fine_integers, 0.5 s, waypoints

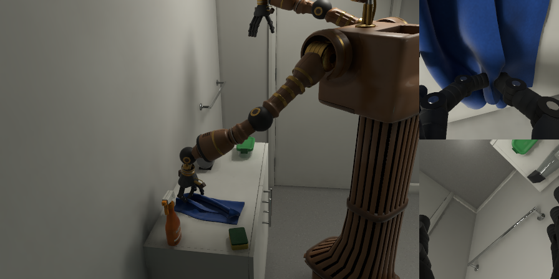R 666 31 663, 0 0 -100, 0 100 0, 126, tips 0 -75 145, 23 74 147, 0 74 147, -23 74 147. L 333 778 45, 15 4 -99, -27 96 0, 2, tips 0 14 144, 23 -77 145, 0 -6 142, -23 -77 145. Camera -882 1378 946, 78 -47 -41, -55 -83 -7
66602,3098,66346,-17,-31411,3,12610,0,-7531,14509,2303,7362,14674,0,7362,14674,-2303,7362,14674,33293,77750,4493,-3999,29567,335,164,0,1353,14379,2303,-7741,14511,0,-582,14239,-2303,-7737,14502

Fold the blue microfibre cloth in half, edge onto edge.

66484,3018,66293,-24,-31410,4,12610,0,-7528,14510,2303,7360,14675,0,7360,14675,-2303,7360,14675,33675,76083,2145,-3970,29571,341,0,0,-654,13369,2303,-7791,14499,0,1710,12981,-2303,-7846,14446
